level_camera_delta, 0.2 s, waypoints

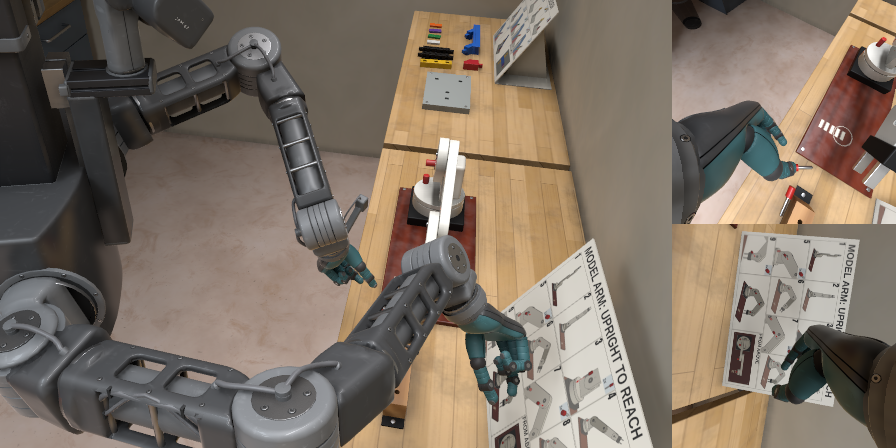R 268 767 576, 18 71 -68, 81 28 51, 15, tips 15 26 124, 15 68 125, 6 43 74, -10 40 66. L 83 861 901, 66 75 -7, 50 -51 -70, 17, tips 15 -24 124, 15 -69 125, 6 -43 74, -10 -40 66. Base. Camera 978, 2 63 78, 100 -3 0

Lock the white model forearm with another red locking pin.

R501500500500500500501t500499500i500500500m500500500r500500500 L515517492527515512499t500500500i500500500m500500500r500500500 B500500500
